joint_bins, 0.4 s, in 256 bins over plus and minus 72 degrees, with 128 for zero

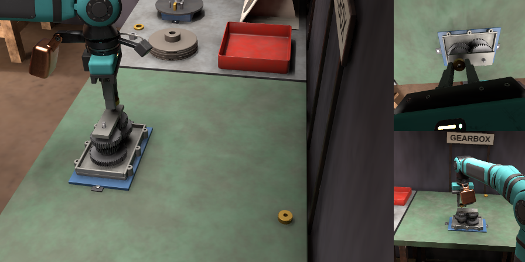R joints 13 -4 102 0 81 -165, 605 -127 970, 0 0 -100, -47 -88 0, 27. Camera 379 -986 1563, 35 70 -62, 89 -46 -1

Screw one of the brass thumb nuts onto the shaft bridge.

128 128 129 128 128 128 2
